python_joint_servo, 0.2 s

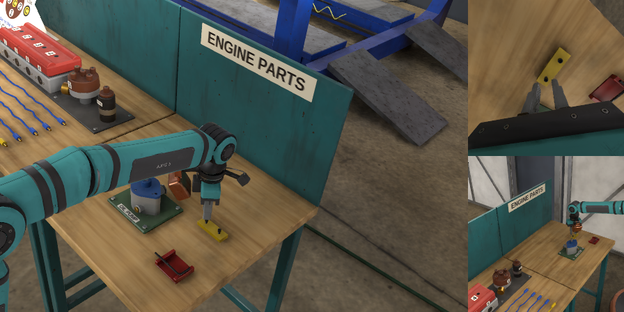R joints -24 5 99 0 75 -136, 648 264 56, 0 0 -100, -33 -94 0, 24. Camera 267 -564 930, 37 71 -60, 91 -39 11
arm.servo_j([-0.422, 0.093, 1.735, 0.002, 1.313, -2.380])
arm.gripper.move(0.024)

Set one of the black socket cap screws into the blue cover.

arm.servo_j([-0.423, 0.094, 1.745, 0.002, 1.302, -2.379])
